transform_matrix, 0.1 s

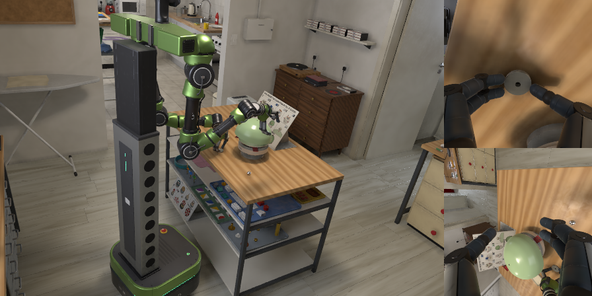R 500 -361 327, 61 -12 -78, -78 0 -62, 72, tips 0 -45 145, 12 44 147, -12 44 147. L 503 20 10, 0 1 -100, 98 22 0, 36, tips 0 26 130, 12 -28 132, -12 -28 132. Base. Camera -932 -1410 1093, 63 62 -47, 73 -68 9
right matrix: -0.077 -0.785 0.615 0.500 -0.993 0.002 -0.122 -0.361 0.094 -0.620 -0.779 0.327; gripper: 0.072; thumb: 0.000 -0.045 0.145; index: 0.012 0.044 0.147; middle: -0.012 0.044 0.147
left matrix: -0.221 0.975 -0.003 0.503 0.975 0.221 0.006 0.020 0.006 -0.002 -1.000 0.010; gripper: 0.036; thumb: 0.000 0.026 0.130; index: 0.012 -0.028 0.132; middle: -0.012 -0.028 0.132
base: 0.000 0.000 0.000

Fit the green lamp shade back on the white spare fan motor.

right gripper: 0.073; middle: -0.012 0.044 0.146
left matrix: -0.221 0.975 -0.002 0.503 0.975 0.221 0.005 0.019 0.005 -0.001 -1.000 0.001; gripper: 0.048; thumb: 0.000 0.034 0.129; index: 0.012 -0.032 0.131; middle: -0.012 -0.032 0.131
